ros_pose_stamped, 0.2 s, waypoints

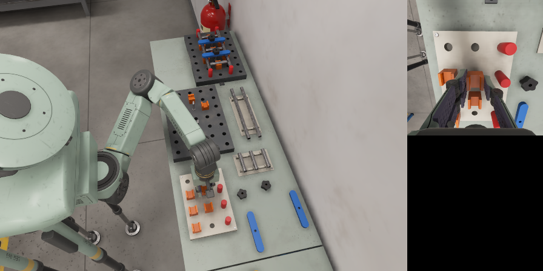R 545 -48 64, 0 -1 -100, 100 0 0, 29. Base. Camera 462 -431 1006, 11 54 -84, 98 -20 0
pose: {position: {x: 0.5452, y: -0.0484, z: 0.0644}, orientation: {x: 0.707, y: 0.707, z: 0.000, w: 0.004}}
gripper: {position: 0.0292}
base: {forward: 0.0000, left: 0.0000, turn_left: 0.000}

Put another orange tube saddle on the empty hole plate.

pose: {position: {x: 0.5472, y: -0.0386, z: 0.0944}, orientation: {x: 0.707, y: 0.707, z: -0.001, w: 0.003}}
gripper: {position: 0.0014}
base: {forward: 0.0000, left: 0.0004, turn_left: 0.000}
